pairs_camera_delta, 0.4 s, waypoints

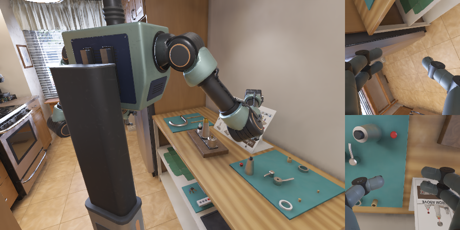R 416 123 916, 6 92 38, -45 -31 84, 51, tips 0 -35 132, 12 33 132, -12 33 133. L -291 30 1221, 21 41 89, -19 91 -37, 60, tips 0 39 145, 12 -38 147, -12 -38 146. Base. Camera 1498, -5 -93 -37

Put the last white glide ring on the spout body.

R: position x=+58 y=+91 z=-123 rotation rx=+0.6 ry=+20.5 rz=+9.4 grip=+1 thumb thumb_x=+0 thumb_y=+0 thumb_z=+0 index index_x=+0 index_y=+0 index_z=+0 middle middle_x=+0 middle_y=+1 middle_z=+0 | L: position x=+0 y=+0 z=+0 rotation rx=+0.0 ry=-0.1 rz=+0.0 thumb thumb_x=+0 thumb_y=+0 thumb_z=+0 index index_x=+0 index_y=+0 index_z=+0 middle middle_x=+0 middle_y=+0 middle_z=+0 | base forward=+0 left=+0 turn_left=+0.0
